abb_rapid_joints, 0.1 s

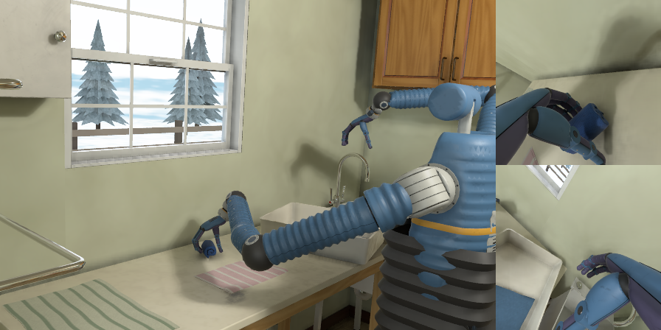R joints -8 123 21 119 98 -54 45, 603 -412 466, 0 0 -100, 100 0 0, 116, tips 15 -27 139, 23 111 142, 6 111 142, -11 111 137. L joints 57 29 -57 80 21 -100 90, 871 259 27, 1 0 -100, -56 -83 -1, 71, tips 15 8 144, 23 -78 142, 6 -80 142, -11 -81 137. Torso joints 452. Camera -521 1585 703, 66 -73 -16, -73 -68 5
T_ROB_R: MoveAbsJ [-8.1,123.4,20.5,118.6,98.3,-53.5,44.9], vmax, fine, tool0;
T_ROB_R: g_MoveTo 116.2;
T_ROB_R: Set_thumb [15.0,-27.0,138.7];
T_ROB_R: Set_index [23.0,110.7,142.2];
T_ROB_R: Set_middle [6.1,111.0,142.1];
T_ROB_R: Set_ring [-10.6,111.5,137.5];
T_ROB_L: MoveAbsJ [56.6,28.9,-56.6,80.4,20.6,-100.2,90.1], vmax, fine, tool0;
T_ROB_L: g_MoveTo 71.5;
T_ROB_L: Set_thumb [14.8,7.7,144.5];
T_ROB_L: Set_index [23.1,-78.0,142.2];
T_ROB_L: Set_middle [5.8,-79.6,141.9];
T_ROB_L: Set_ring [-10.8,-80.9,137.2];
Set_torso [452.4];

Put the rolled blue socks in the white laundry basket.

T_ROB_L: g_MoveTo 52.0;
T_ROB_L: Set_thumb [14.8,-8.1,147.0];
T_ROB_L: Set_index [22.0,-72.6,141.3];
T_ROB_L: Set_middle [5.8,-76.3,141.1];
T_ROB_L: Set_ring [-10.8,-79.0,137.2];
